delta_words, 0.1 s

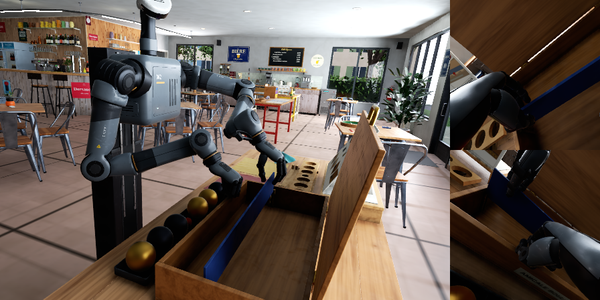R 39 408 884, 2 100 2, 92 -1 -40, 0, tips 37 64 102, 25 43 64, 6 40 65, -13 37 60. L 177 349 939, 0 100 0, -92 0 40, 23, tips 16 -25 124, 25 -65 125, 6 -65 125, -14 -65 121. Base. Camera 495, 1 26 97, 100 -6 0

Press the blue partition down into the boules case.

R left 2 down 13 near 1 tipnear 1 tipleft 1t498501500i500499501m500500500r500500500 L right 20 down 2 near 9 tipaway 0 close 4t501496499i500501500m500500500r500500501 B500500500
